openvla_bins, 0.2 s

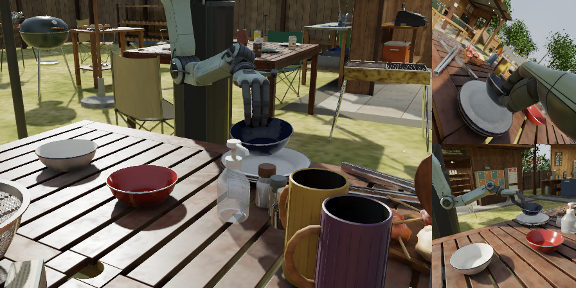R 117 -61 1156, 5 98 -19, 9 -20 -98, 0, tips 19 49 147, 26 67 150, 5 62 150, -16 71 144. Camera 421, 0 -95 -31

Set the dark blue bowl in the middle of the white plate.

129 139 130 128 128 128 0 127 127 128 128 127 127 128 128 128 128 128 128
